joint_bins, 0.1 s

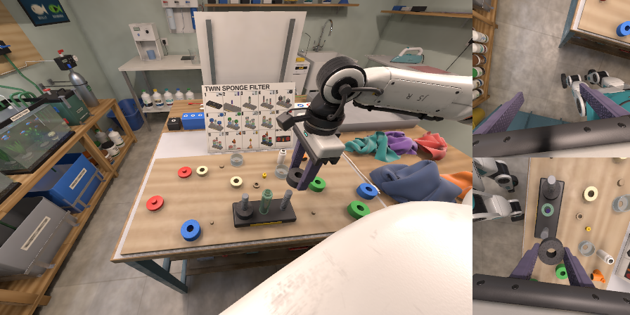R joints 122 82 -111 134 -81 95 -16, 310 -329 1022, 1 -1 -100, 92 -39 1, 54. L joints 28 101 9 137 -54 106 -130, 231 335 1129, 0 0 -100, 0 -100 0, 128. Torso joints 403. Base. Head -29 44. Camera 142 -39 1375, 63 -34 -70, -48 -88 0

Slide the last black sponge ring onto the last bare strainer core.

125 125 127 132 126 124 134 87 127 129 128 128 128 128 128 255 128 128 128 128 128 128
